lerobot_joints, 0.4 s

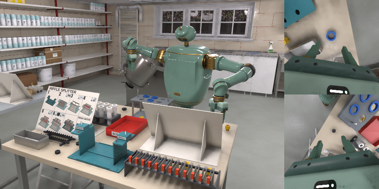R joints 123 58 -99 114 -112 121 -141, 401 -271 336, 0 0 -100, 42 91 0, 62. L joints 88 74 -95 90 116 -94 24, 439 482 125, -1 0 -100, 34 94 0, 70. Torso joints 390. Base. Camera 1751 1053 663, -72 -64 -27, -67 74 1
{"right_j1.pos": 122.5, "right_j2.pos": 58.1, "right_j3.pos": -98.6, "right_j4.pos": 113.6, "right_j5.pos": -111.8, "right_j6.pos": 121.1, "right_j7.pos": -140.7, "right_grip.pos": 56, "left_j1.pos": 87.5, "left_j2.pos": 74.0, "left_j3.pos": -95.0, "left_j4.pos": 90.0, "left_j5.pos": 116.5, "left_j6.pos": -94.2, "left_j7.pos": 24.4, "left_grip.pos": 63, "t1.pos": 390.0, "forward.pos": 0.0, "left.pos": 0.0, "turn_left.pos": 0.0}

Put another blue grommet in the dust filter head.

{"right_j1.pos": 122.5, "right_j2.pos": 58.1, "right_j3.pos": -98.6, "right_j4.pos": 113.6, "right_j5.pos": -111.8, "right_j6.pos": 121.1, "right_j7.pos": -140.7, "right_grip.pos": 56, "left_j1.pos": 80.1, "left_j2.pos": 71.6, "left_j3.pos": -95.8, "left_j4.pos": 87.0, "left_j5.pos": 110.3, "left_j6.pos": -83.4, "left_j7.pos": 20.0, "left_grip.pos": 63, "t1.pos": 390.0, "forward.pos": 0.0, "left.pos": 0.0, "turn_left.pos": 0.0}
